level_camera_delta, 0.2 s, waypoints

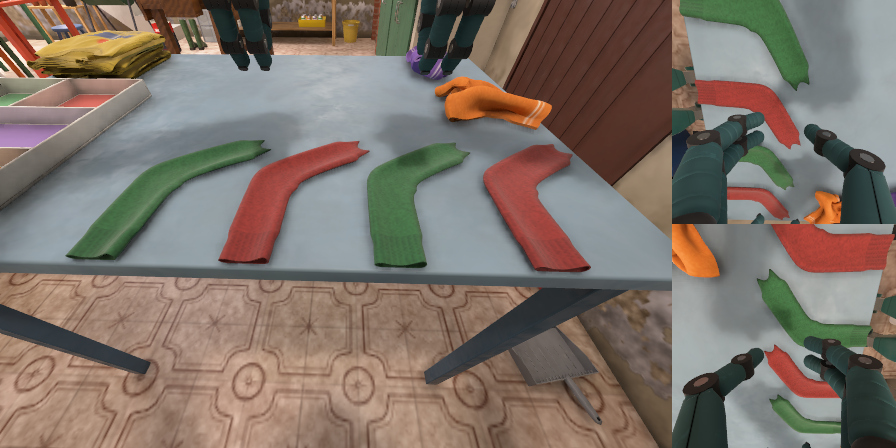R 104 69 315, 0 100 2, -1 2 -100, 44, tips 0 -31 145, 12 30 147, -12 30 147. L -85 66 319, 0 100 2, 1 -2 100, 44, tips 0 31 145, 12 -29 147, -12 -30 147. Base. Head 0 49. Camera 216, 0 75 66, 100 0 0

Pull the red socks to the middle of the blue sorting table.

R508500500500492500490t500505500i500495500m500495500 L508500498500500500489t500495500i500506499m500506499 B500500500
